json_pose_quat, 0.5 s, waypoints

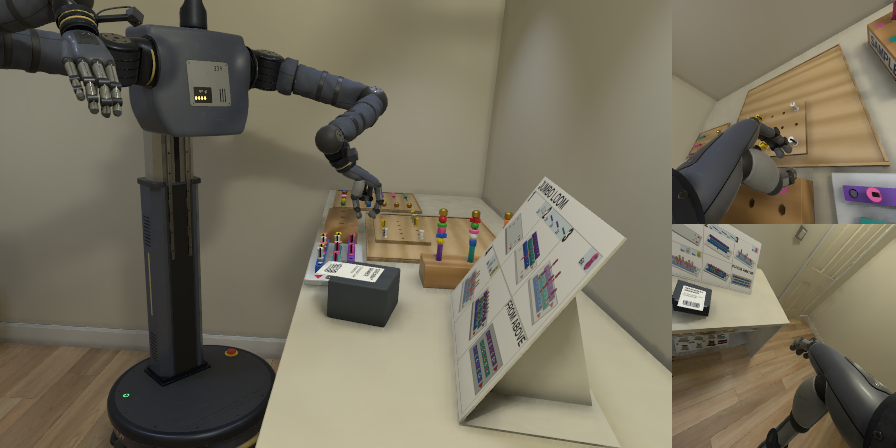R 415 -400 352, 0 0 -100, 98 -18 0, 96, tips 15 -30 113, 21 123 113, 4 124 114, -13 124 110, -29 118 91. L 467 251 88, 2 1 -100, -39 -92 -1, 22, tips 15 -28 125, 23 -65 126, 6 -66 125, -10 -40 66, -21 -39 59. Base. Camera 1311 -761 410, -66 70 -26, 72 69 4
{"right": {"position": [0.415, -0.400, 0.352], "rotation": [0.001, 0.767, 0.642, 0.000], "gripper": 0.096, "thumb": [0.015, -0.030, 0.113], "index": [0.021, 0.123, 0.113], "middle": [0.004, 0.124, 0.114], "ring": [-0.013, 0.124, 0.110], "little": [-0.029, 0.118, 0.091]}, "left": {"position": [0.467, 0.251, 0.088], "rotation": [0.004, -0.980, 0.197, -0.008], "gripper": 0.022, "thumb": [0.015, -0.028, 0.125], "index": [0.023, -0.065, 0.126], "middle": [0.006, -0.066, 0.125], "ring": [-0.010, -0.040, 0.066], "little": [-0.021, -0.039, 0.059]}, "base": [0.000, 0.000, 0.000]}

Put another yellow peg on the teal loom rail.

{"right": {"rotation": [-0.002, 0.767, 0.641, 0.001], "thumb": [0.015, -0.030, 0.112], "middle": [0.004, 0.123, 0.114], "ring": [-0.013, 0.124, 0.111], "little": [-0.029, 0.120, 0.090]}, "left": {"position": [0.440, 0.357, 0.081], "rotation": [0.001, -1.000, 0.015, -0.001], "index": [0.023, -0.066, 0.126]}, "base": [0.000, 0.000, 0.001]}
